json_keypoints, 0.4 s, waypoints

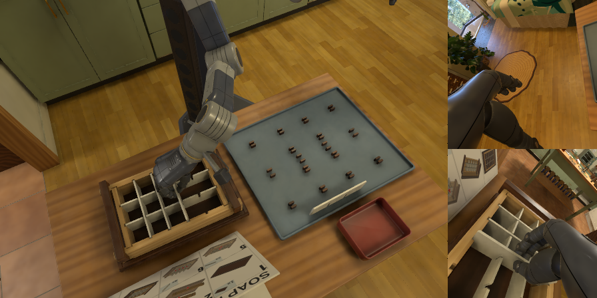R 321 -614 92, -5 -6 -100, -54 -84 8, 0, tips 15 40 124, 24 54 125, 6 54 125, -10 42 56, -22 42 51. L 493 113 266, 0 0 -100, -100 0 0, 96, tips 15 12 123, 21 -106 124, 4 -106 125, -13 -107 122, -28 -104 102. Base. Camera 603 -761 759, -32 40 -86, 83 55 -5
{"right": {"points": [327.5, -606.2, 211.7, 326.5, -605.2, 91.3, 315.7, -621.9, 92.9], "thumb": [15.1, 40.2, 123.9], "index": [23.7, 53.9, 124.8], "middle": [5.7, 54.1, 124.8], "ring": [-10.4, 42.0, 56.1], "little": [-21.9, 41.6, 50.7]}, "left": {"points": [493.3, 112.7, 385.9, 435.0, 112.9, 266.0, 551.0, 112.9, 265.8], "thumb": [15.0, 12.0, 123.1], "index": [21.1, -105.7, 124.2], "middle": [4.0, -106.2, 125.3], "ring": [-12.6, -106.9, 121.5], "little": [-28.2, -104.4, 102.2]}, "base": [0.0, 0.0, 0.000]}

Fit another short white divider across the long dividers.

{"right": {"points": [327.0, -606.8, 200.4, 326.0, -605.8, 80.0, 315.2, -622.5, 81.6], "thumb": [17.2, 58.3, 116.8], "index": [22.0, 45.8, 121.7], "middle": [5.1, 45.7, 120.1], "ring": [-10.6, 42.2, 56.0], "little": [-21.1, 40.8, 51.2]}, "left": {"points": [493.1, 112.8, 385.9, 435.0, 112.9, 265.9, 551.0, 112.9, 265.9]}, "base": [-0.2, 0.0, 0.000]}
